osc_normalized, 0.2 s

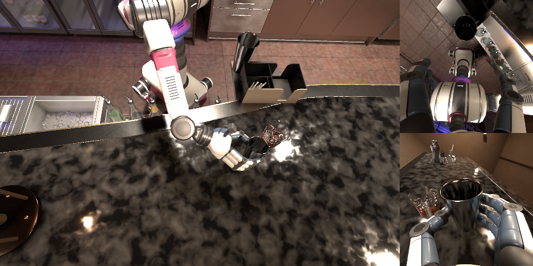R 776 -376 143, 85 45 -26, 51 -83 22, 48, tips 0 -37 145, 23 30 146, 0 29 146, -23 29 146. L 389 -21 366, 0 0 -100, 0 -100 0, 126, tips 0 76 145, 23 -74 147, 0 -74 147, -23 -74 147. Camera 760 -663 744, -23 34 -91, 74 67 7

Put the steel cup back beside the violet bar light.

[-0.205, -0.157, 0.004, 0.051, 0.016, -0.079, 0.47, 0.000, 0.000, 0.000, 0.000, 0.000, 0.000, 0.000, 0.000, 0.000, 0.000, 0.000, 0.000, 0.000, 0.000, 0.000, 0.000, 0.000, 0.000, -1.00, 0.000, 0.000, 0.000, 0.000, 0.000, 0.000, 0.000, 0.000, 0.000, 0.000, 0.000, 0.000]
